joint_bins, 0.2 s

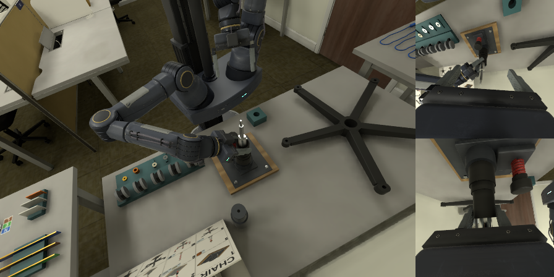R joints 74 66 83 109 -39 52 -63, 443 -181 836, 17 80 -58, -98 20 -1, 46. L joints -68 7 -3 116 -31 50 46, 282 -70 1014, 43 -29 -85, 55 83 0, 110. Torso joints 405. Base. Camera 737 -421 1426, -56 22 -80, 57 80 -18

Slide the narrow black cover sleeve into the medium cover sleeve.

128 130 125 128 126 127 126 104 128 128 128 128 128 128 128 254 128 128 128 128
